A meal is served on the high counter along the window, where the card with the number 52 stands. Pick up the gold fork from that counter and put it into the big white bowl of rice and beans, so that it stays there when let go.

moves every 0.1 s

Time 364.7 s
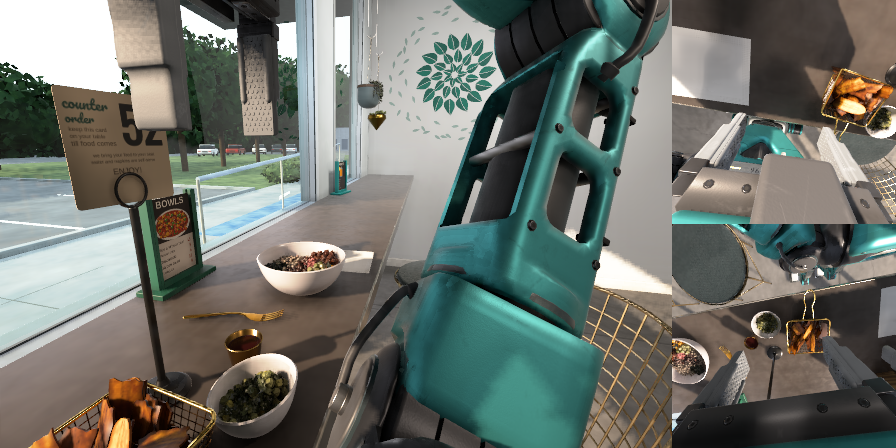C514 R478492305500600500472500404094e542473314 L442513253500600500527500596094e421486187

hold
R502502506500502500500
R505504515500506500496e507504500
R508507524500511500500e511506499
R510509530500516500497e512508502
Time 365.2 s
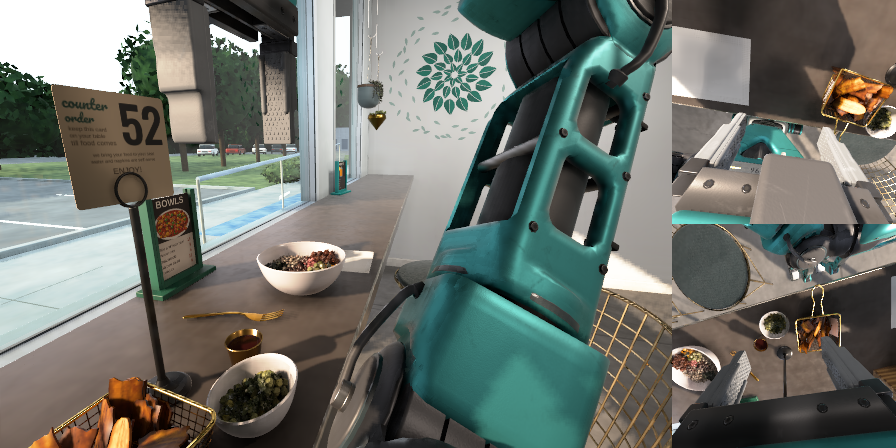C514 R481494313500600500461500408087e545474315 L442513253500600500527500596094e421486188

R509510531500518500500
R508511531500519500500
R507511530500519500500
R507511529501518500495
R507511528501518499500e504509509
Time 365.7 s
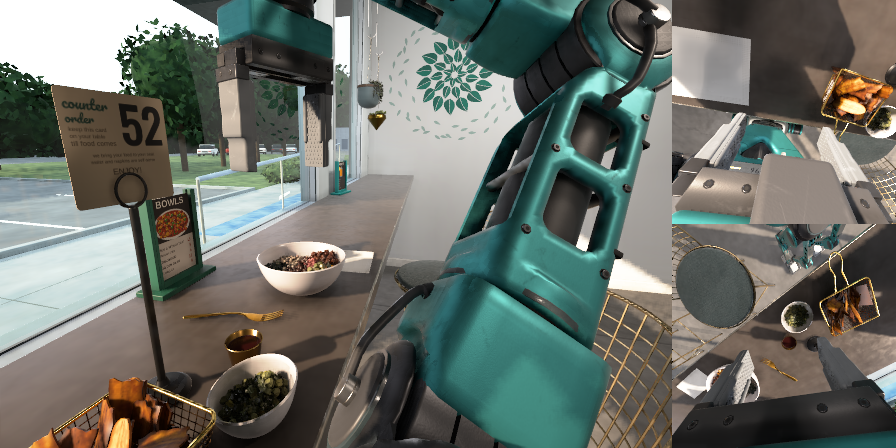C514 R485500329500600500431500427082e550479318 L442513253500600500527500596094e421486187

R505511527500519500500e503508508
R504511526500519500500e502505503
R503511525501518500495e501502501
R503511523501518500500e501501501
R503512522500518500497e501500501
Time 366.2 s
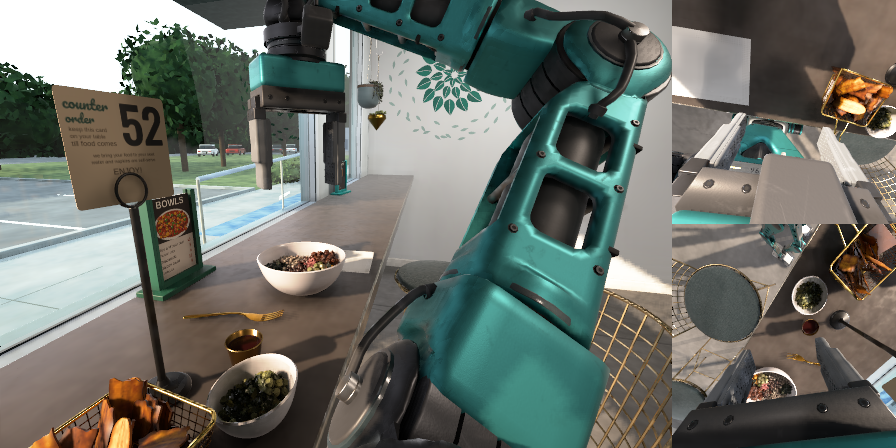C514 R488507343500600500410500456074e551482321 L442513253500600500527500596094e421486188

R502512522500518500500
R501511522501519500500
R500511521501519500500
R500511519500518500495e497506508
R500512518500518500500e497508511
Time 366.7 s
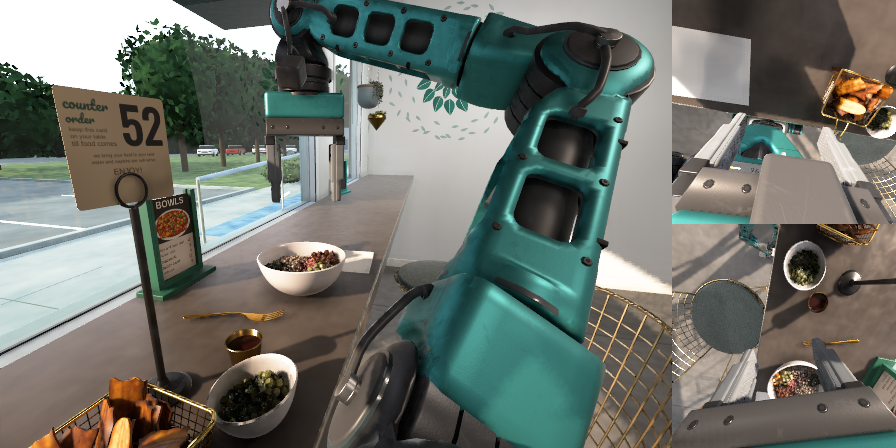C514 R488513355500600500400500490069e550483323 L442513253500600500527500596094e421486187

R498512518500518500500
R497511517500518500500
R496511515500519500495
R495511515501519500500
R494512515501518500497
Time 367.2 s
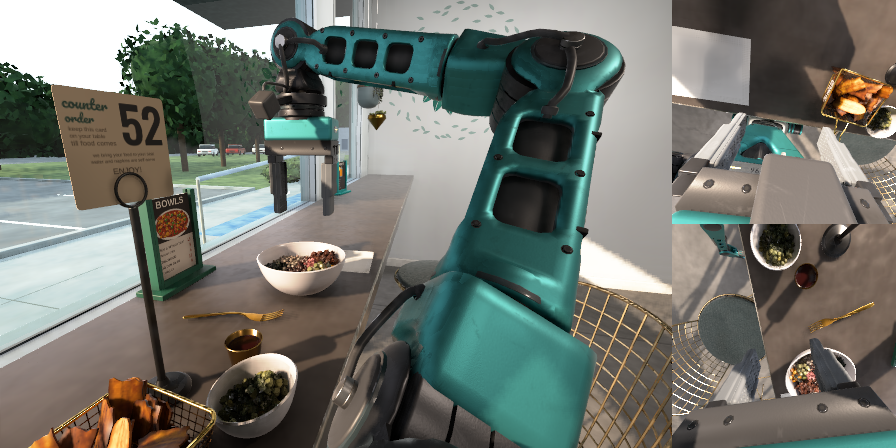C514 R486519364500600500403500526061e547483325 L442513253500600500527500596094e421486187

R493512514500518500500
R491511513500518500500
R490512512500518500500
R490513511500519500495
R489513510501519500500e491501507
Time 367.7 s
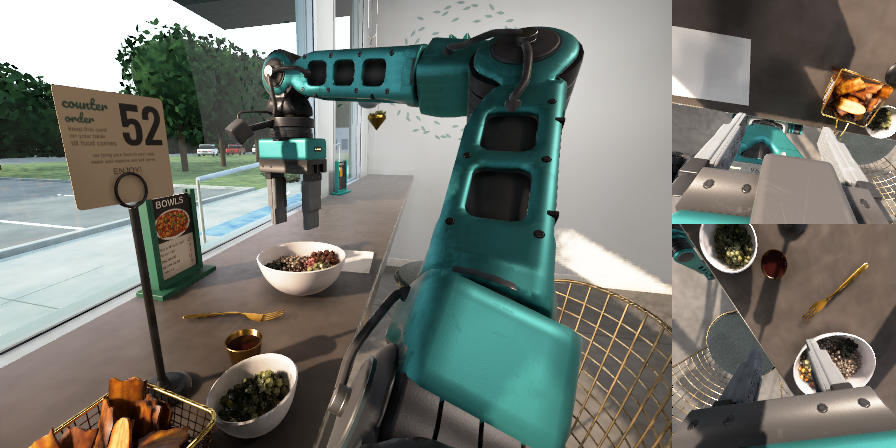C514 R481526370500600500418501558056e541481328 L442513253500600500527500596094e421486187

R489513510501518500500e493507512
R488513510500518500500e491507512
R486513509500518501495e488502509
R485512508500518500500
R484512507500518500500
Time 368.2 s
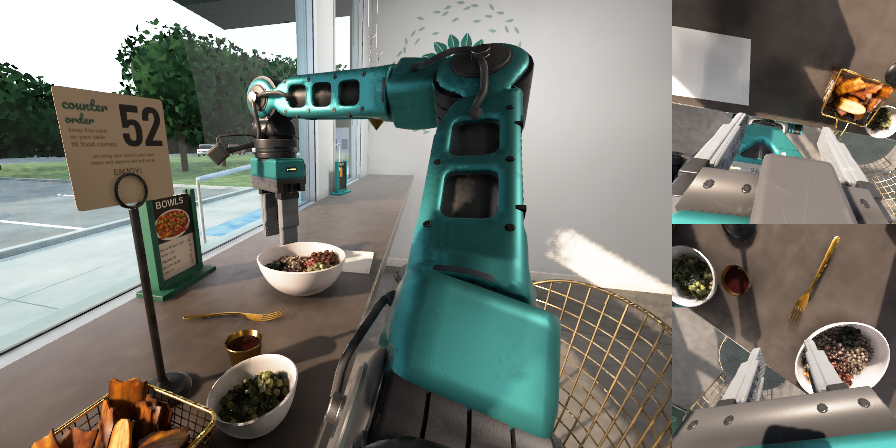C514 R475533375501600500440501580051e535483333 L442513253500600500527500596094e421486187

R483513506500519501500
R482513505500519501495
R480513506501518500500
R479513506501518500497
R478514504500518500500
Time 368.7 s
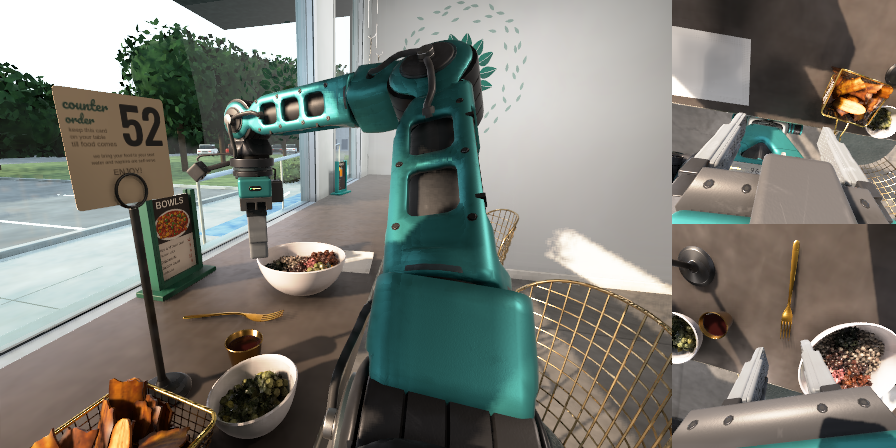C514 R463541379500600500476500597043e524482336 L442513253500600500527500596094e421486187

R477514503500516500500
R476514502500514500500
R477512502500512501497e482506507
R481510501500510501500e487508507
R486508501500507501500e489505504
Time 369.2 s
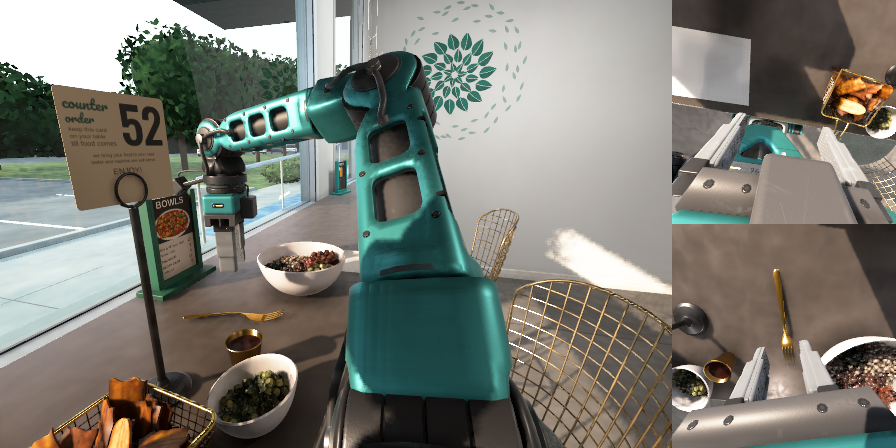C514 R451547380500600500499500600040e513483339 L442513253500600500527500596094e421486187

R491505501500504500500e492502502
R496502500500502500500
hold
hold
R500501500500500500497
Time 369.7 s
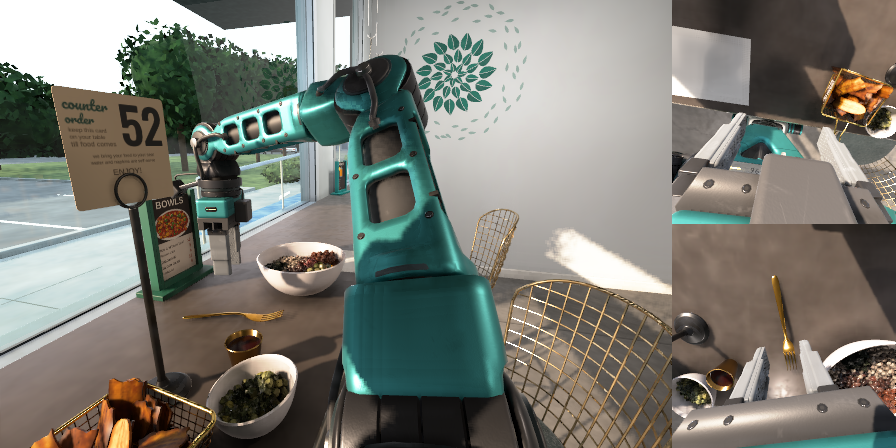C514 R450548380500600500502500600040e511484339 L442513253500600500527500596094e421486187

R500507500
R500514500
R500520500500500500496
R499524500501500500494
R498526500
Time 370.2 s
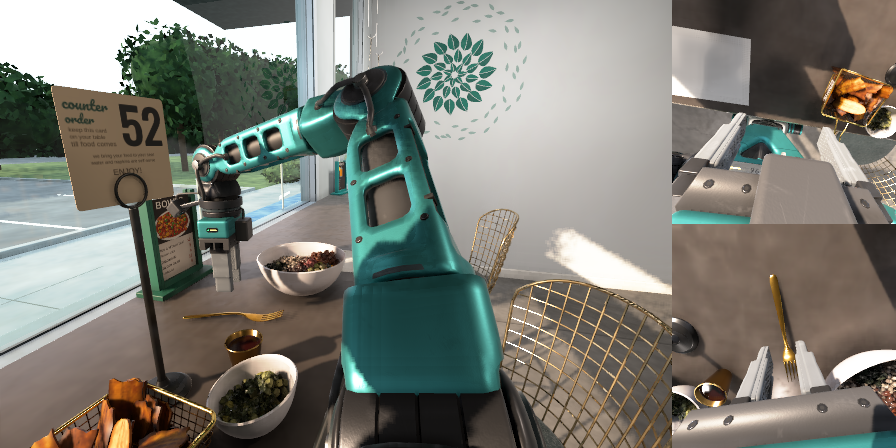C514 R449557380500600500502500600031e510486341 L442513253500600500527500596094e421486187

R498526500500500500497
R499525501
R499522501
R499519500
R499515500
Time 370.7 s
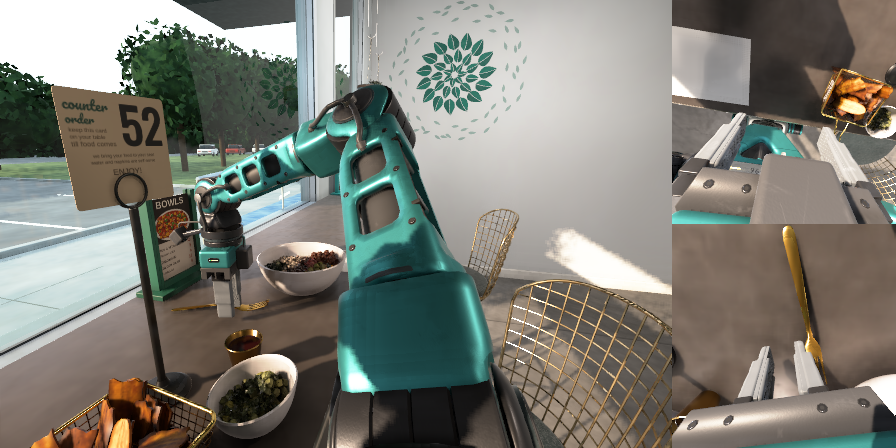C514 R449570380500600500502500600028e508491344 L442513253500600500527500596094e421486187

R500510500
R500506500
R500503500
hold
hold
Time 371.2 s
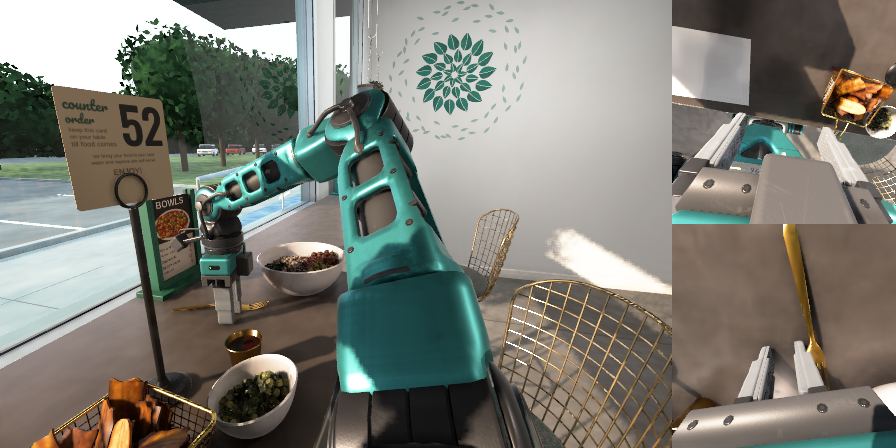C514 R449573380500600500502500600028e508492345 L442513253500600500527500596094e421486187

R500495500
R500489500
R500484500
R499483501500499500504
R495485505
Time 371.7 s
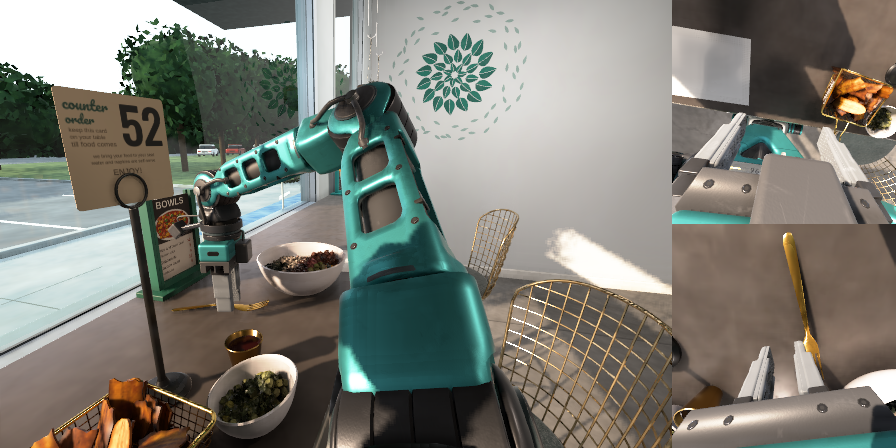C514 R448566380500600500501500600028e509490344 L442513253500600500527500596094e421486188

R490488509500498500508
R486494513500498500500
R484500515500497500500
R485506514
R488510511500498500500
